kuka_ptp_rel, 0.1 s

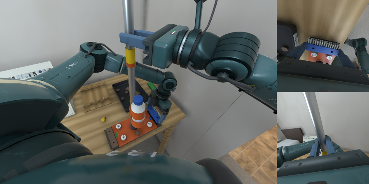R joints 78 11 -68 115 -121 28 -155, 331 212 458, 4 100 -3, 100 -4 0, 21. L joints 81 29 -106 88 89 -80 29, 440 152 47, -18 11 -98, -51 -86 0, 103. Torso joints 353. Base. Head 32 46. Camera 98 42 562, 59 37 -72, 52 -85 0

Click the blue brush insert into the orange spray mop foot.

R: GRIP(0.0)
L: PTP_REL {A1 -0.14, A2 -0.27, A3 0.00, A4 -0.11, A5 -0.08, A6 0.06, A7 0.19}
L: GRIP(93.8)
